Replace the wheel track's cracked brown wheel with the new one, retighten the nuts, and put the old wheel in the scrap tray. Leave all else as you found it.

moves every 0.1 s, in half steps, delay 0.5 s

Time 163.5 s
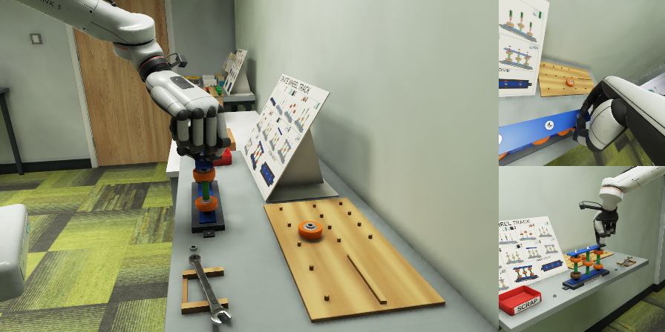C521 R475562423504600497582495444000t524550654i526581657m509561597r486557587l470556578e357462394

R499500498503446500500
R499500498503448500500t501503499m500501499r500502499
R500500500502452499500
R498500501502456499500
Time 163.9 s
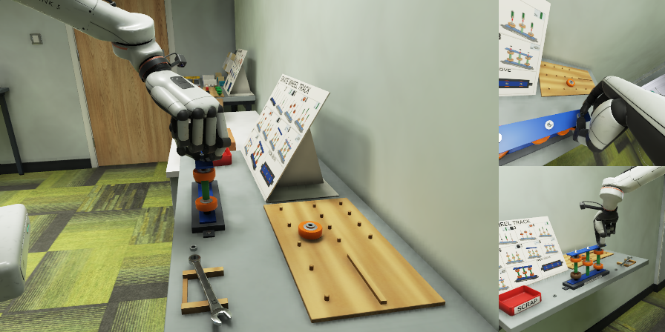C521 R475562423504600497584495446000t524550654i526581657m509562593r486558583l470557575e357462394

R498500501503460500500
R497500500503466500500
R499500498502468499500i501496498
R500502500502468499500
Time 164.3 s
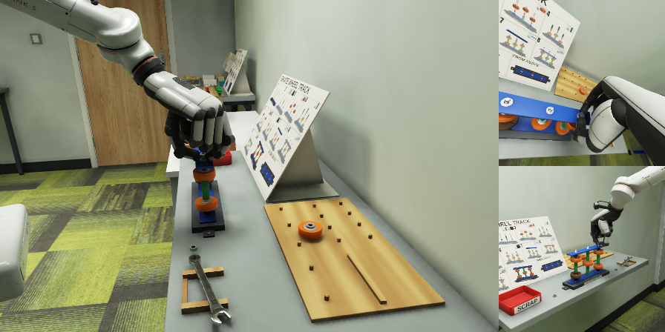C521 R475562423505600499598495482000t524551654i526581657m509563592r486560582l469558574e350462391

R498502501503468500500
R497500500503468500500
R497500500503470500500
R498500501501466502500
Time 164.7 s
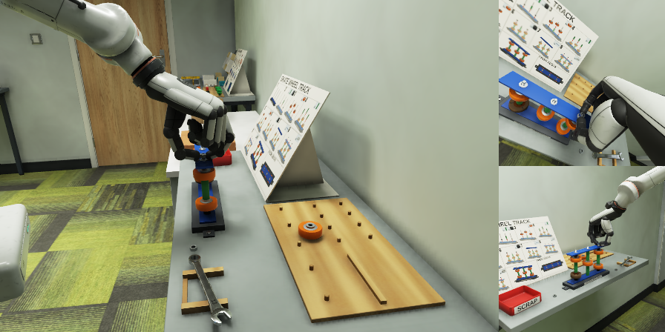C521 R476562423505600500599495512000t524551654i526581657m509564591r486560582l469558574e347462391

R498500501501462502500
R498500501503460500500
R497500502503454500500
R498498504503450500500
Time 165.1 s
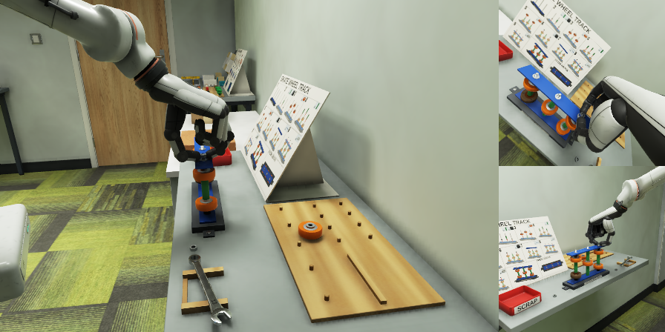C521 R476562423505600501593495535000t524551654i526581657m509564591r486560582l469558574e348462391

R500498503503468500500
hold
R497498500501498502500
hold
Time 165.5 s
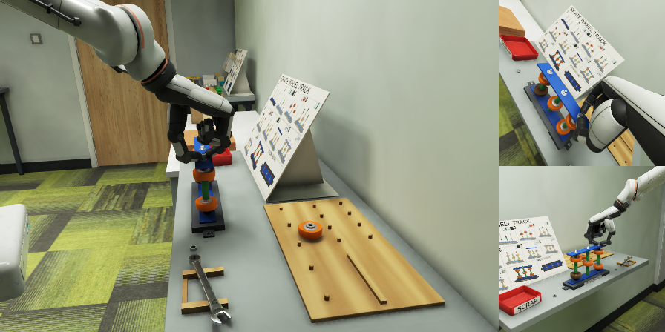C521 R476562424504600502579495561000t524551654i526581657m509564591r486560582l469558574e354462392

R499496498
R499492498
R499490498
R500488500
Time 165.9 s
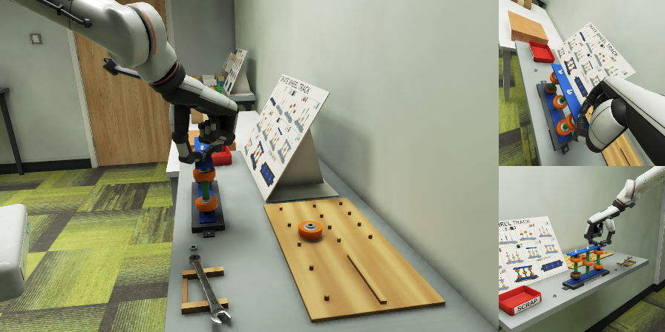C521 R476562424503600504565495576000t524551654i526581657m509564591r486560582l469558574e360462392

R500486500
R497484500
R497482500
R500484500
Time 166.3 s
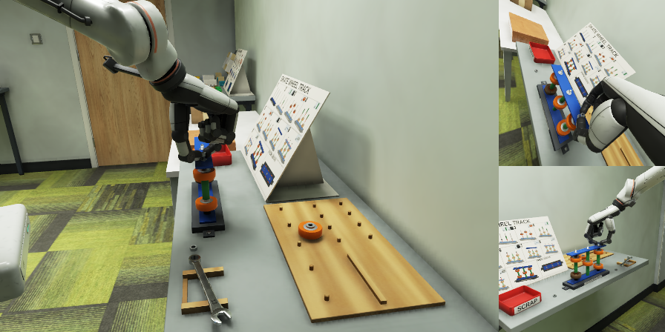C521 R476561424503600504565495576000t524551654i526581657m509564591r486560582l469558574e360462392

R500490500
hold
hold
hold
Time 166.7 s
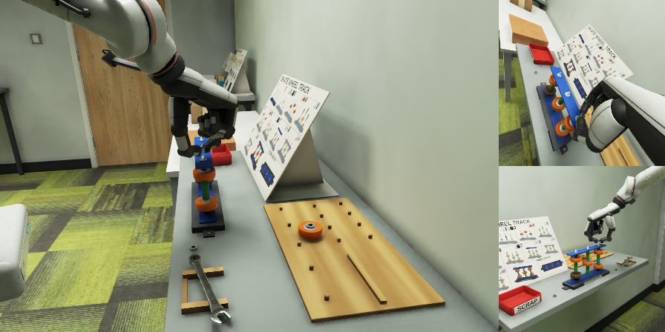C521 R476558424503600504565495576000t525551654i526581657m509564591r486560582l469558574e359462392

R509490498500502500500
R522484498500506500500
R543500500500512500500
R561522500500516500500
R582538502500520500500
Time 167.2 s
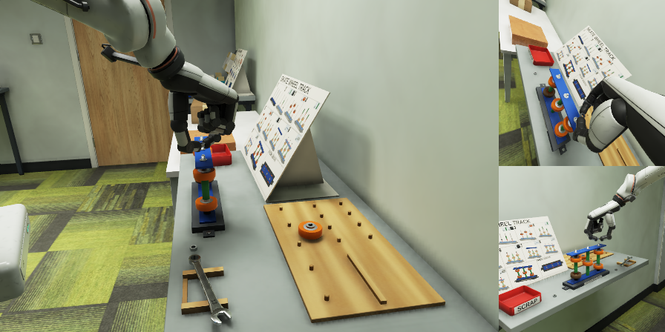C521 R476556424503600504565495576000t525551654i526581657m509564591r486560582l469558574e358462392

R597544500500524497500
R604550500500526497500
R604558500499526496500
R590572501499522496500
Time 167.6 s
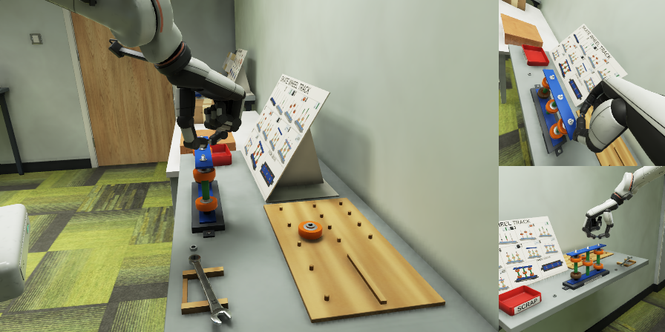C521 R481555424503600504569495572000t525551654i526581657m509564591r486560582l469558574e362462392

R574586500499520496500
R548590500499514493500
R523586500499506493500
R506568498
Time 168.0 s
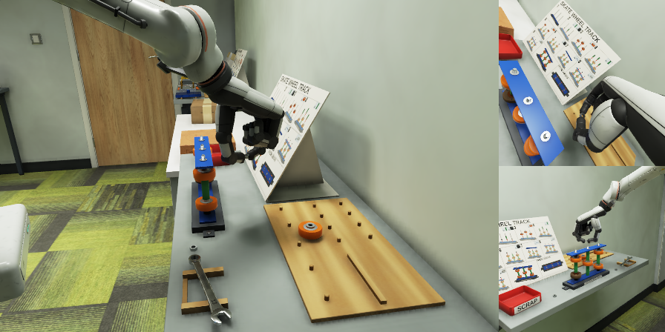C521 R502564424502600504580496560000t525551654i526581657m509564591r486560582l469558574e380466393

R500548500499502496500
R497532500
R497524500
hold
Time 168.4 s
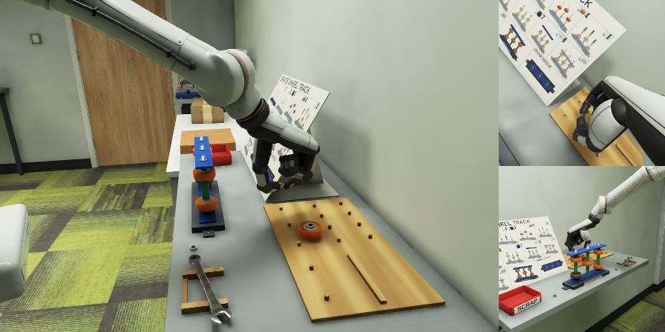C521 R518582425502600503588497548000t525551654i526581657m509564591r486560582l469558574e398474395

R500502500
hold
hold
R497498500t500502500i500497499
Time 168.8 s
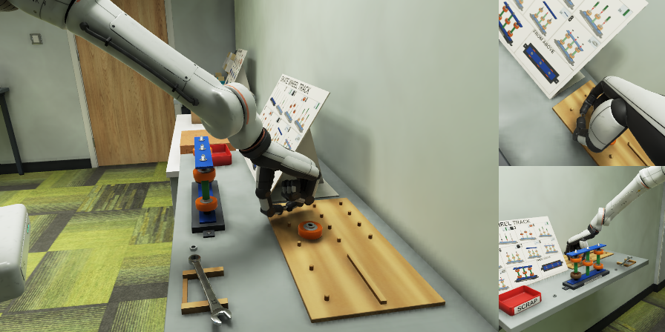C521 R519594425504600502588496547000t525551654i526581657m509564591r486560582l469558574e403478396

Rt500501500i500499500
Rt500499500i500501500
Rt500499500
Rt500498500i500502500
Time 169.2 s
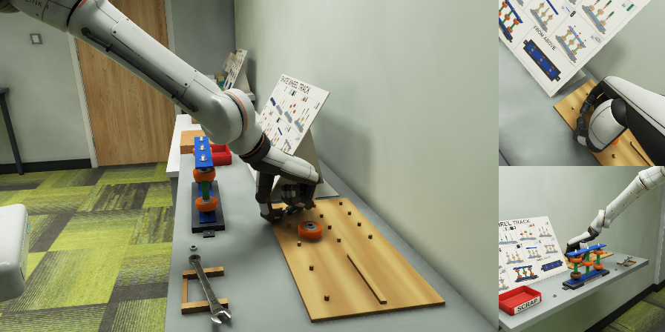C521 R520596425504600502588495547000t525550654i526580656m509564591r486560582l469558574e403478396

Rt500497500i500503500
Rt500494501i499507500m500499502r500499502l500499502
Rt500493501i499508500m500499507r500500504
Ri499504500m500499510r500497508l501498507
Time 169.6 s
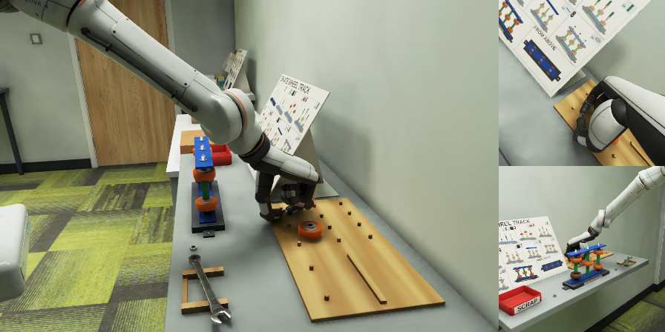C521 R519596425505600502588495547002t524549654i526581656m509564591r486560582l469558574e403478396

Rt500495500m500500509r500498507
Rm500500506r499501504l500500504
R500496500r500500503l500500502
R500492500m499500502l500500503
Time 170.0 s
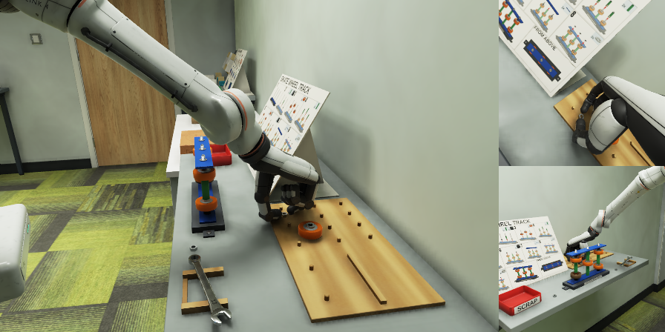C521 R519596425504600502588495547009t524545655i525588656m509562594r486560584l469557575e403478396

R497480500t500502500r500499502
R497466500t500504500m500500501r500499502
R500456500l501499501
R500458500m500500501
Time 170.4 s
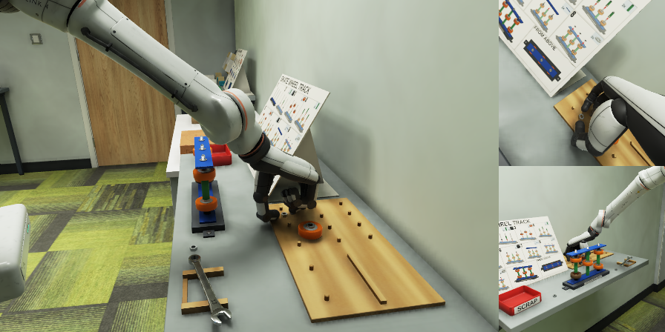C521 R519596425504600502588495547013t524541654i525590656m509562604r486559590l469556581e403478396

R499474498
R497492500
hold
hold
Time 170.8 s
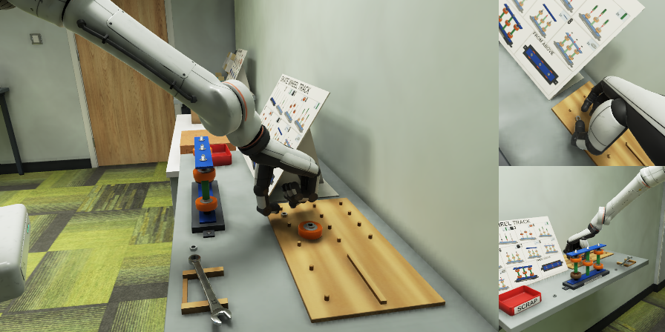C521 R519591425505600502588495547011t524543654i525590656m509562605r486557593l469556584e401477396

hold
hold
hold
R497496500
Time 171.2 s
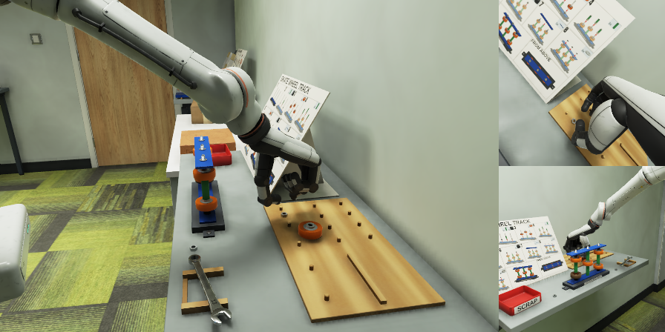C521 R519587425505600502588495547010t524544654i525590656m509562605r486557594l470555584e399475396

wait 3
Rt500499502i500502503m500500501
Rt500490511i498514514m499501516
Rt499470521i501534521m498513544
Rt501452518i506548515m498554564
Rt500455508i505537505m498584551
Rt497472500i508520499m502568523
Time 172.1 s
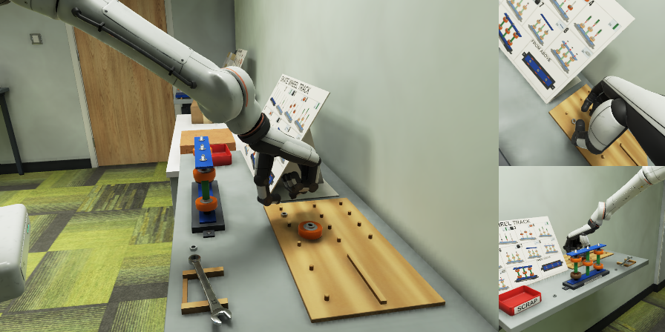C521 R519586425505600502588495547010t524544655i525590656m509562605r486557594l470555584e399475396

Rt497489498i505507499m503534502
Rt498497499m502509499
hold
R498486501t500509501i500495500m500494500
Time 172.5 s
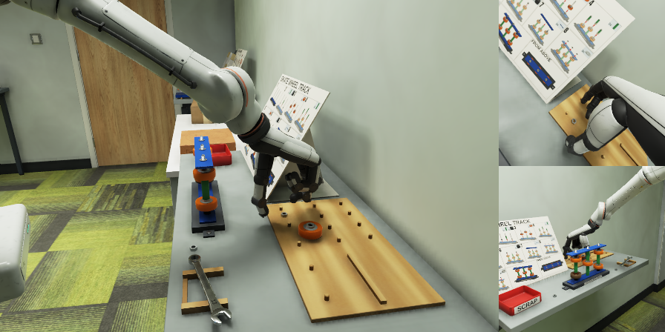C521 R519586425504600502588495547092t524503677i528636679m506596668r486557594l470555584e399475396

R498462501t500515501i500490500m500488500
R500440500t500515501i501491500m500488500
R499428498t499512500i501495498m500488500
R499424498t499512500i500493499m500488500
